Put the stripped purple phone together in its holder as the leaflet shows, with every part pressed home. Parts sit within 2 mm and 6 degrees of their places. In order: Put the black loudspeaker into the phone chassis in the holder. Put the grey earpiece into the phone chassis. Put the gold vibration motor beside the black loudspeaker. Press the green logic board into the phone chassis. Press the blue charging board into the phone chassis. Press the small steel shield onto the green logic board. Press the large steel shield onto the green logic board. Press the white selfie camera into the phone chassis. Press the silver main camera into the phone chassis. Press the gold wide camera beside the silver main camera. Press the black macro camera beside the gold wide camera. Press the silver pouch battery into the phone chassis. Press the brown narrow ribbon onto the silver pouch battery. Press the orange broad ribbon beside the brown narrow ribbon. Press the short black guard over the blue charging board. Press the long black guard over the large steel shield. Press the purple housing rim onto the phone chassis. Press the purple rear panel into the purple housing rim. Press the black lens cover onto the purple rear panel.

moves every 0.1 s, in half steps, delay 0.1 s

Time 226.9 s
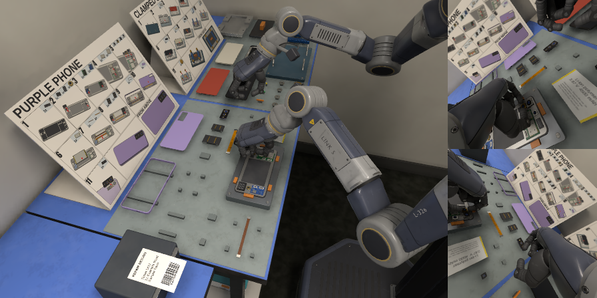C546 R518645443500600500404500474009t517530607i518565608m507543574r490540566l479539560e615619453 L518657396501600500595499469005t518468605i519441607m507456564r490459557l479459552e576634322

Lt499505501i498494500l500502505
Lm499500506
Lt499502501i500501500m499500505r500500502l500500503
L501498496r500500502
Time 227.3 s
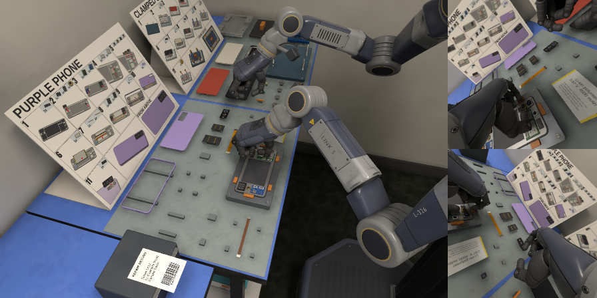C546 R518645443500600500404500474009t517530607i518565608m507543574r490540566l479539560e615619453 L518657396501600500595499469012t517473606i517434607m506457571r490460562l478461557e576634322

L501494496r500500502l501500502
L501492496t500501501r500500502
L501488498t500498500r500500502
L501490498t501497500r500500502l500500501
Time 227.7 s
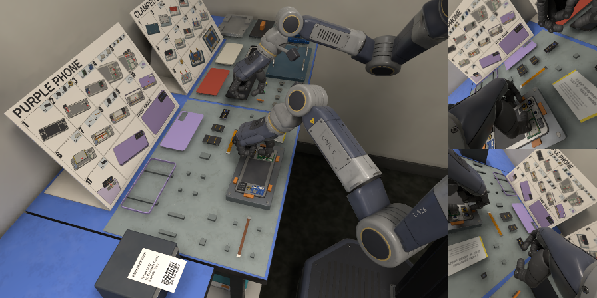C546 R518645443500600500404500474009t517530607i518565608m507543574r490540566l479539560e615619453 L518656396501600500595499469012t517474607i518435607m506457574r490460564l479461559e576634322

hold
hold
L501474496t500499500
L498454493500502500500
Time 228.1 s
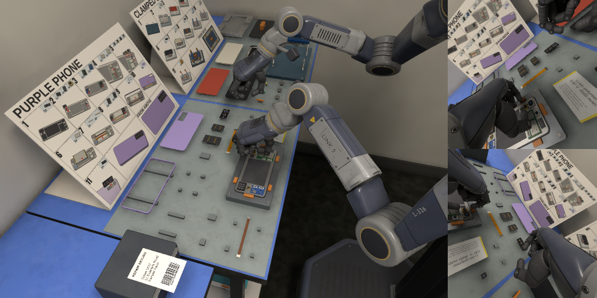C546 R518645443500600500404500474009t517530607i518565608m507543574r490540566l479539560e615619453 L518655396501600500595499469010t518471606i518435607m506457574r490460566l479461560e575634322

L492458482500506500500
R503498499502502501500 L484472468500510500500
R506498496502508501500 L472482449500512500500
R511498493500516500500e510506495 L462486435500516500500
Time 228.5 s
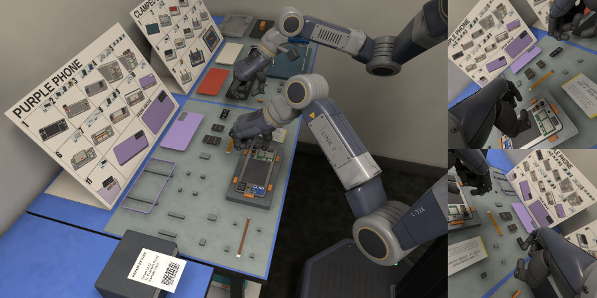C546 R518645444500600500403500475009t517530607i518565608m507543574r490540566l479539560e615619453 L516647391501600500593499464009t518470606i518435607m506457574r490460566l479461560e574633322

R514502492500520500500 L459490427500518500500t500498499i500502499m500500499r500500499l500500499
R516504491500522500500 L459494427502518501500t500501500i499500500m500499500r500500501l500500499
R518506492500524500500 L459494427502518501500t500498499i500502499r500500499
R520508492500524500500 L459494427500518500500t500497499i500503499m500500497r500500497l500500498
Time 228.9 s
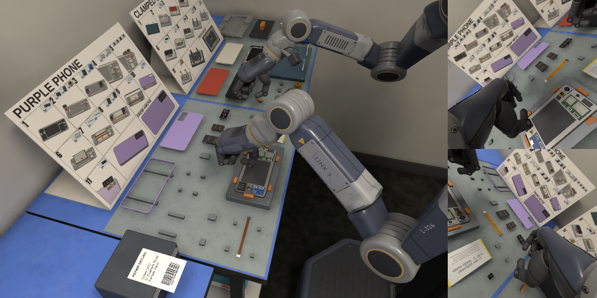C546 R521645442500600500400500491009t517530607i518565608m507543574r490540566l479539560e618622450 L506645376500600500588500452008t518470606i518435607m506457573r490460566l479461559e575635316

R522510491500524500500 L459498425500518500500r500500497l501500497
R522512491502524501500i500499500 L458500423499518502500t500502501i500499501m500500502r500500501l500500501
R522516491503522499500 L459498425499518502500t500502501i500499501m500500502l500500502
R525518490501520498500 L461498428500518500500m500500502
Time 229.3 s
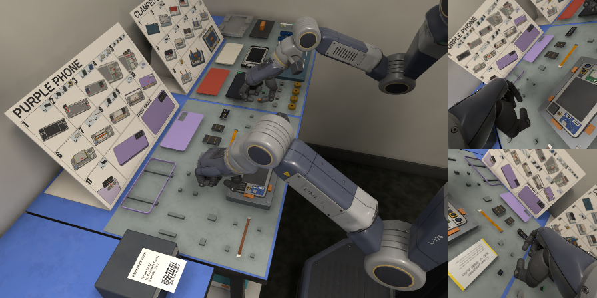C546 R525648441500600500400500509009t517530607i518564608m507543574r490540566l479539560e622627442 L497644359500600500580500440006t518468606i518437607m506457572r490460564l479461558e575635313

R524518492500520500500 L461500432500518500500m500500501r500500501l500500501
R524518492500518500500 L460498434500518500500
R522520491500514500500 L465498438500518500500t500497499i500502499m500499500r500500499l500500499
R521522491500512500500e517514453 L468496443500516500500t500499500i500501500m500499501r500500501l501500500
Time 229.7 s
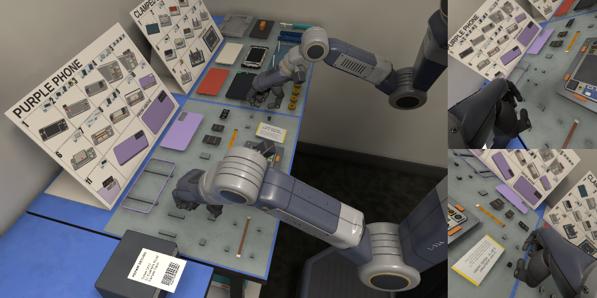C546 R530653439500600500403500523009t517529607i518564608m507543574r490540566l479539560e627632432 L488644344500600500571500430007t518469606i518437607m506457574r490460566l479461559e569634311

R521526491501510498500 L471498451499512502500
R518526492501508498500 L477498459499510502500t500501501m500500501r500500501l500500501
R511516493500504500500 L486498475500506500500
R505506498
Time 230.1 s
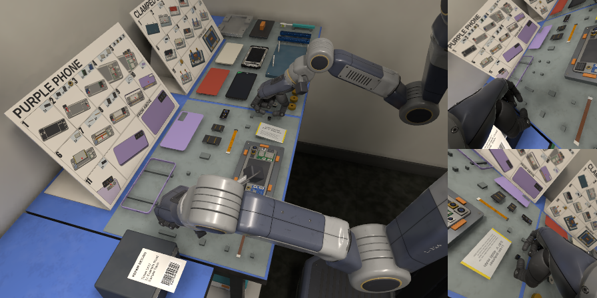C546 R534658438500600500405500530009t517529607i518564608m507543574r490540566l479539560e630636420 L482644334500600500564501423006t518468606i518437608m506456574r490460566l479461560e563632310

hold
hold
hold
R503498499
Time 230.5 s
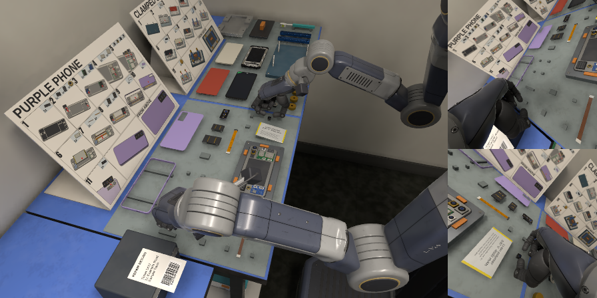C546 R534659438500600500405500530009t517529607i518564608m507543574r490540566l479539560e630636417 L482644334500600500564500423006t518469607i518437608m506456574r490460566l479461560e562631309

L503500499
R504498500
hold
hold
hold
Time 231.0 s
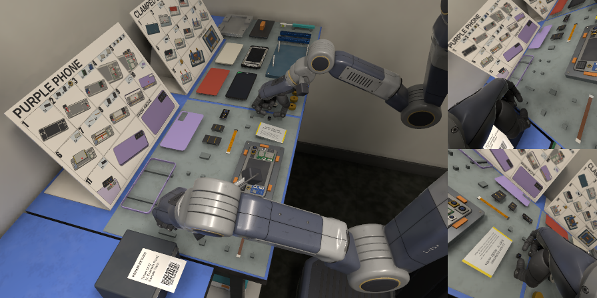C546 R534658438500600500405500530009t517529607i518564608m507543574r490540566l479539560e630636417 L482644334500600500564500423006t518469607i518437608m506456574r490460566l479461560e562631309

hold
R501502498
R501504498
R501506498
R503506499500502500500
R503506497
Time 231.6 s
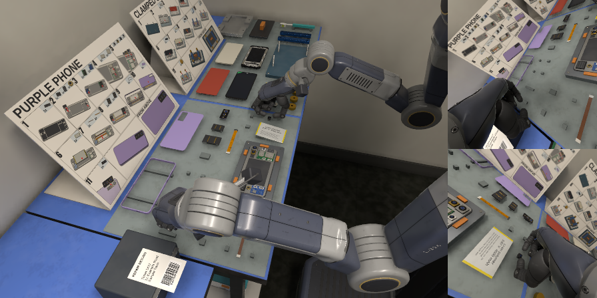C546 R534659437500600500405500530009t517529607i518564608m507543574r490540566l479539560e630636416 L482644334500600500564500423006t518469607i518437608m506456574r490460566l479461560e562631309

R503506497
R503504499
R502502501
hold
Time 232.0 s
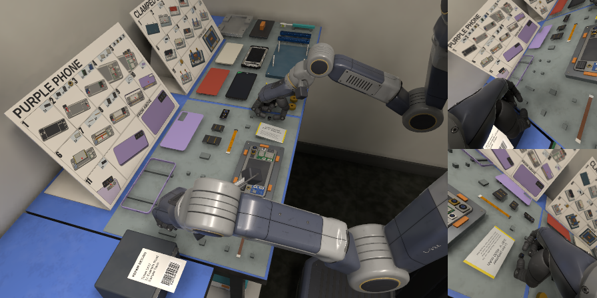C546 R534661437500600500405500531009t517529607i518564608m507543574r490540566l479539560e630637414 L482644334500600500564500423006t518469607i518437608m506456574r490460566l479461560e562631309

hold
hold
R504500500t500505500i500495500
R504500501
R504498501i500495500
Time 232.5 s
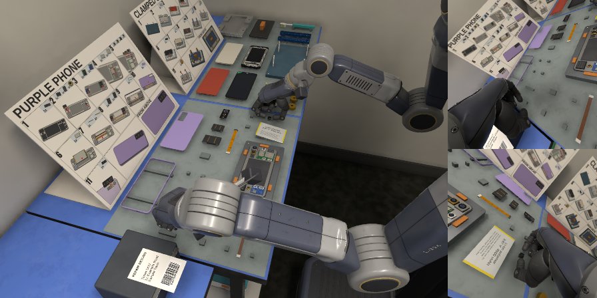C546 R534661437500600500405500531008t517530607i518563608m507543574r490540566l479539560e630637413 L482644334500600500564500423006t518469607i518437608m506456574r490460566l479461560e562631309

R502498501500498500500t500502500i501495500
R503500499i501495500
Rt500502500i501494500
Rt500501500i500499500
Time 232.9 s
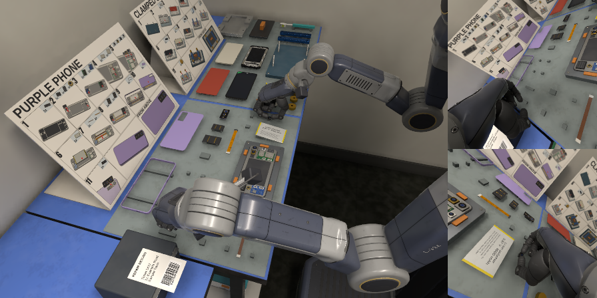C546 R534661437500600500405500530000t517535607i519557608m507543574r490540566l479539560e630637414 L482644334500600500564500423006t518469607i518437608m506456574r490460566l479461560e562631309

Rt500500499i500498498m500500499r500500499
Rt501502498i501496497m500500497r500500497l500500498
Rt501502498
Rt501504498i501495498m500500497r500500497l501500497
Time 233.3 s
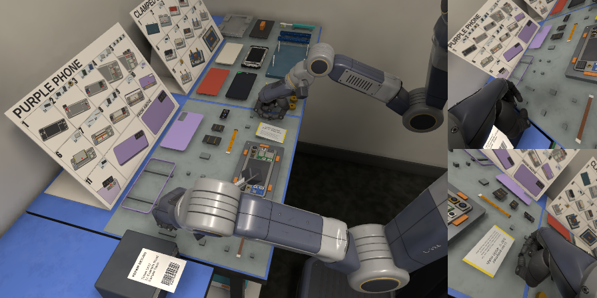C546 R534661437500600500405500530000t517534606i519555608m507543573r490540565l479539559e630637413 L482644334500600500564500423006t518469607i518437608m506456574r490460566l479461560e562631309

Rm500500497r500500497
R503496499i500496498m500500497l501501497
R503492499t500504498m500500497r500500497
R502488501
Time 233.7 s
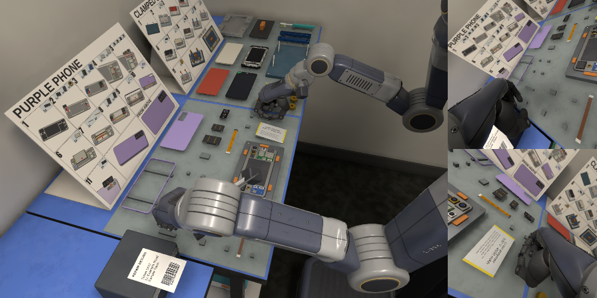C546 R534661437500600500405500530000t518534606i519555608m507544569r490540562l480539556e630637414 L482644334500600500564500423006t518469607i518437608m506456574r490460566l479461560e562631309

R502484501m500500497r500501497l500501498
R502476494
R499466487
R493466478m500501499r500501499l499501499
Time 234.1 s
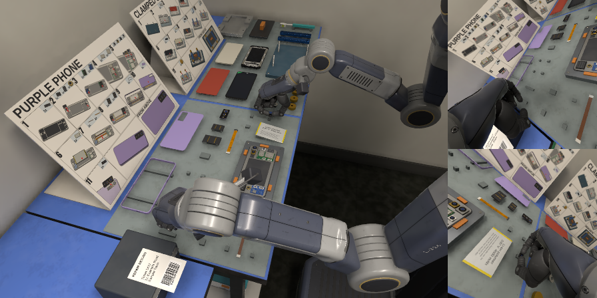C546 R534657437500600500405500530000t518534606i519555608m507544566r490541558l479540553e630636418 L482644334500600500564500423006t518469607i518437608m506456574r490460566l479461560e562631309

R490472471
R487482461
R484490451
R478494443e475494523
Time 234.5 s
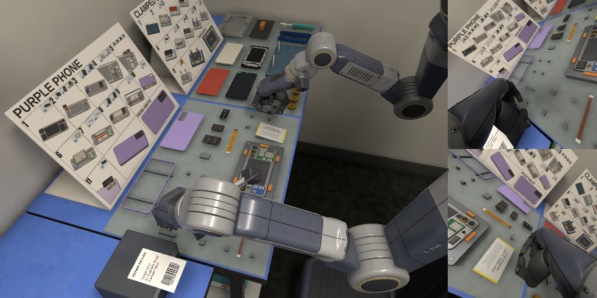C546 R532651431500600500405500530000t518534606i519555608m507544565r490542558l478541552e627635425 L482644334500600500564500423006t518469607i518437608m506456574r490460566l479461560e562631309

R475496435
R474498431499500502500
R475498429
R474496431e447488523
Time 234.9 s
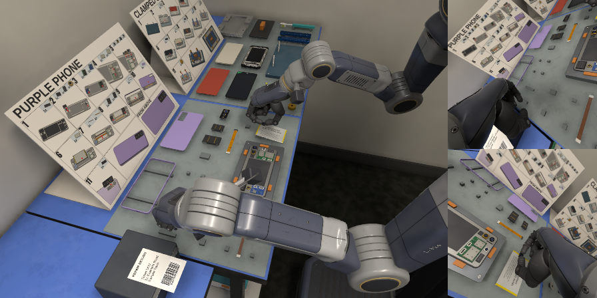C546 R526650417500600500405500530000t518534606i519555608m507544565r490542558l478541552e620633429 L482644334500600500564500423006t518469607i518437608m506456574r490460566l479461560e562631309

R475498435
R476504444
R482510451
R486518457
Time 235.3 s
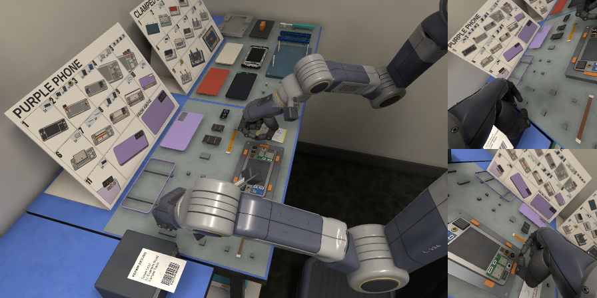C546 R520650403500600500405500530000t518534606i519555608m507544565r490542558l478541552e608631432 L482644334500600500564500423006t518469607i518437608m506456574r490460566l479461560e562631309

R489524466
R493522478
R497512490
R501502498
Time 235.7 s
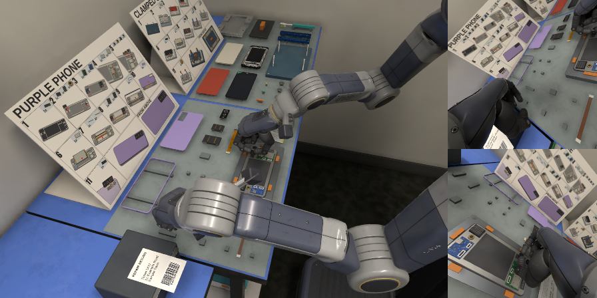C546 R518655395500600500405500530000t518534606i519555608m507544565r490542558l478541552e604630430 L482644334500600500564500423006t518469607i518437608m506456574r490460566l479461560e562631309

hold
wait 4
R501500503
hold
hold
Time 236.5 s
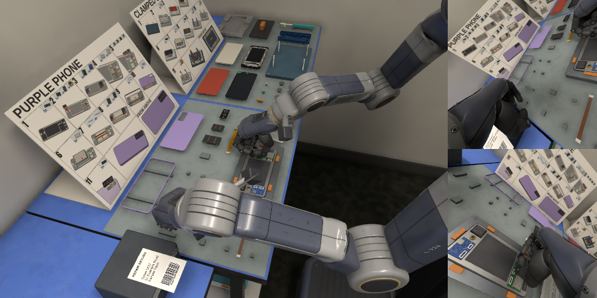C546 R517656395500600500405500530000t518534606i519555608m507544565r490542558l478541552e604630430 L482644334500600500564500423006t518469607i518437608m506456574r490460566l479461560e562631309

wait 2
R503502499
R503504499
R504504501
R504504501501500498500
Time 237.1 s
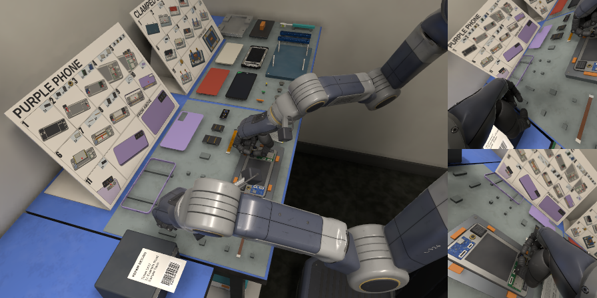C546 R517656395500600500405500530000t518534606i519555608m507544565r490542558l478541552e605631430 L482644334500600500564500423006t518469607i518437608m506456574r490460566l479461560e562631309

R503504499
R503504499
hold
hold
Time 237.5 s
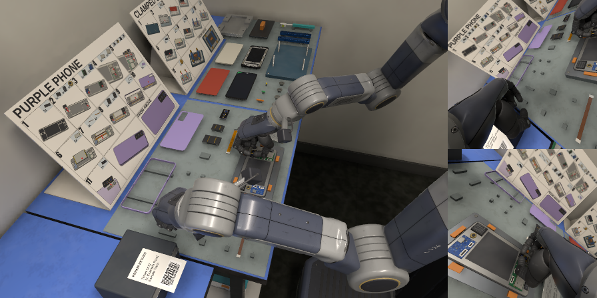C546 R518657395500600500405500530000t518534606i519555608m507544565r490542558l478541552e605631430 L482644334500600500564500423006t518469607i518437608m506456574r490460566l479461560e562631309

hold
hold
hold
hold
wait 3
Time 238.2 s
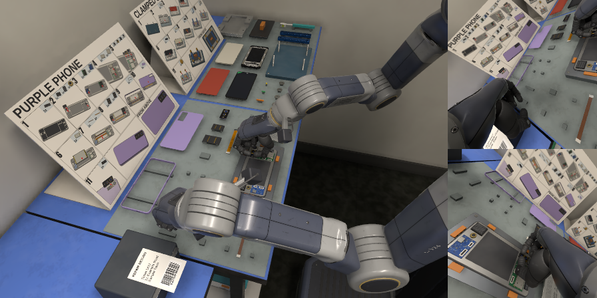C546 R518657395500600500405500530000t518534606i519555608m507544565r490542558l478541552e605631430 L482644334500600500564500423006t518469607i518437608m506456574r490460566l479461560e562631309

Rt500502499i501498499
Rt499500500i500499500
Rt500498500i500502500
Rt500497501i499503500
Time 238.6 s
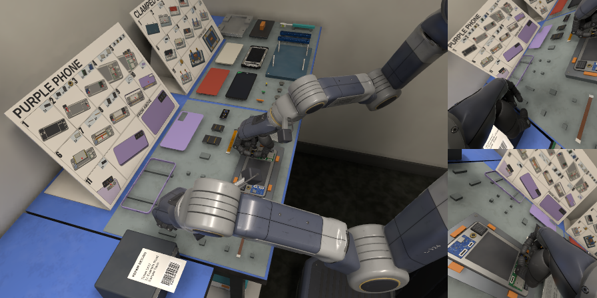C546 R518657395500600500405500530000t518534606i519555608m507545565r490542558l478541552e605631430 L482644334500600500564500423006t518469607i518437608m506456574r490460566l479461560e562631309

Rt500495500i499505500
R502498501t500494501i499508500m500499502r500500502l500500502
Ri499508500m500499505r500499504l501499504
Ri499507501m500499507l500499503
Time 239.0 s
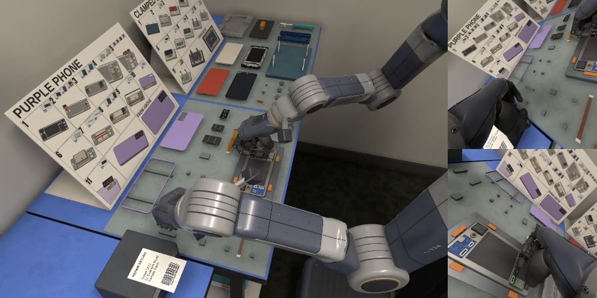C546 R518657395501600500405501530006t518530606i518559607m507544565r490542558l478541553e605631430 L482644334500600500564500423006t518469607i518437608m506456574r490460566l479461560e562631309

Rt500498500m500500506r500500504l501498503
Ri500500501m500500504r499500503l501498503
R503498499r500500502
R503496499t500501500m499500502r500500502l500500502
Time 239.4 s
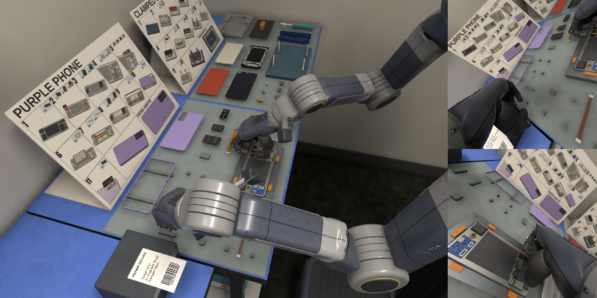C546 R518657395501600500405500530012t518527607i518565608m507543572r490541563l479539557e605631430 L482644334500600500564500423006t518469607i518437608m506456574r490460566l479461560e562631309

R502492501t500503500i500499500r500500502
R500488500t500504500
R501490498r500499501l500500501
hold
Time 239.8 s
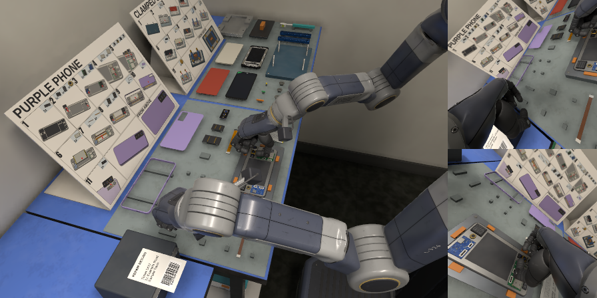C546 R518656395501600500405501530009t518529607i518564608m506543574r490541565l479539559e604630430 L482644334500600500564500423006t518469607i518437608m506456574r490460566l479461560e562631309

R502498501i500499500
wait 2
Lt500501501i500499503
Lt500507508i499490511m500500510
Lt501522516i499476517m499486534
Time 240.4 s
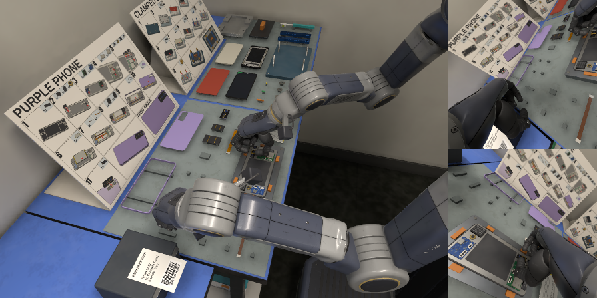C546 R518655395501600500405500530007t518531607i518564608m506543574r490540566l479539560e604630430 L482644334500600500564500423008t518469607i518436610m506457575r490460566l479461560e562631309

Lt498535516i503464513m499463547
Lt499533509i506469505m500442538
Lt499520501i505483499m501450517
Lt499509498i504495499
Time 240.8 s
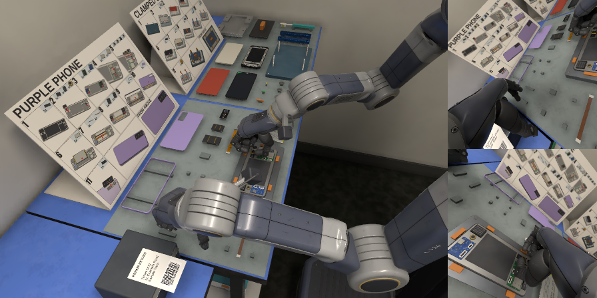C546 R518655395501600500405500530007t518531607i518564608m506543574r490540566l479539560e604630430 L482644334500600500564500423086t517505625i521397625m505412626r490460566l479461560e562631309

Lt498505499i502498500m501490499
hold
hold
R501478503 L512496515500506500500
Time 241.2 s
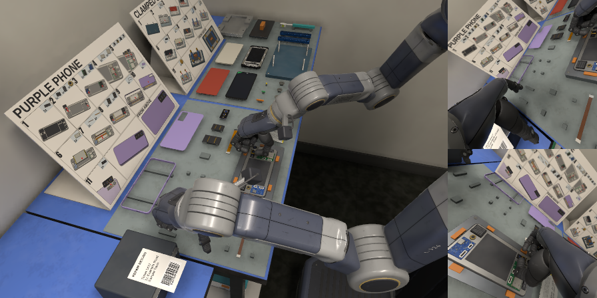C546 R518655395501600500405500530007t518531607i518564608m506543574r490540566l479539560e604630430 L482644334500600500564500423096t515512623i524395625m506394625r490460566l479461560e562631309

R502458507500498500500 L522496532500510500500
R503458516500494500500 L527496542500512500500
R502470529500490500500 L529494547500514500500
R502480548500486500500 L532494552500516500500
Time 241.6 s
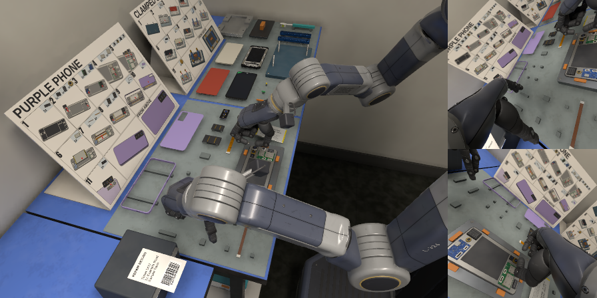C546 R518648397500600500404500527007t518531607i518564608m506543574r490540566l479539560e602629432 L486644341500600500558500418096t515512623i524396625m506394625r490460566l479461560e563632310

R499486566500482500500t500499500e528496527 L535496556500516500500
R500492575499480502500 L538498559500518500500
R499496577499478502500 L540498559500518500500t500499501i500499500m500501500
R499496577500478500500 L540498559500520500500
